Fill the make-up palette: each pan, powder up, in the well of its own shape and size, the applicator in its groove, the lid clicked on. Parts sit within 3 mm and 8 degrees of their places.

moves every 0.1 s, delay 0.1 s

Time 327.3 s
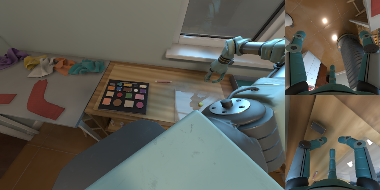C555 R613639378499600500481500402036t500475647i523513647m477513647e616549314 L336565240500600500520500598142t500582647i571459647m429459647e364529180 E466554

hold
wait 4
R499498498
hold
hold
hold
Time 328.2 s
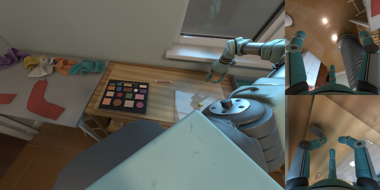C555 R613639377499600500479500402036t500475647i523513647m477513647e616549314 L336565240500600500520500598142t500582647i571459647m429459647e364529180 E466554

R499499499t500492500i491495500m508495500
Rt500477501i485491495m514492496
Rt500470502i482490491m518490491
Rt500474501i482490490m518490490
Rt500483500i484491488m517491488
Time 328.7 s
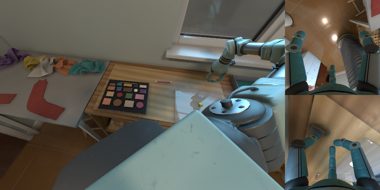C555 R613639378499600500479500402029t500446649i506503640m493504640e616549314 L336565240500600500520500598142t500582647i571459647m429459647e364529180 E466554

Rt500487500i485492490m515492490
Rt500490500i486494489m515493489
Rt500491500m515495490
Rt500491499
Rt500491499i486498491
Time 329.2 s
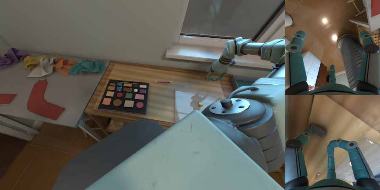C555 R613639378499600500479500402039t500430649i505496637m495497638e616549314 L336565240500600500520500598142t500582647i571459647m429459647e364529180 E466554

Rt500491499
Rt500492499
Rt500491498
Rt500494498
R500499499
